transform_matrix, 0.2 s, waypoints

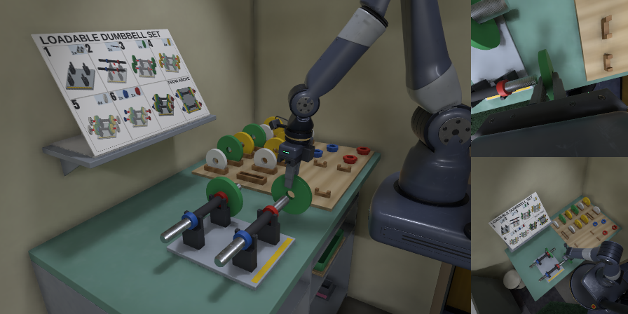R 368 126 123, 12 0 -99, -1 -100 0, 15. Base. Camera 29 863 517, 53 -76 -37, -83 -56 -3
matrix: 0.993 -0.006 0.120 0.368 -0.006 -1.000 -0.005 0.126 0.120 0.004 -0.993 0.123; gripper: 0.015
base: 0.000 0.000 0.000

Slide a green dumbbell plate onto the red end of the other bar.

matrix: 0.993 -0.005 0.120 0.368 -0.004 -1.000 -0.005 0.136 0.120 0.004 -0.993 0.126; gripper: 0.001
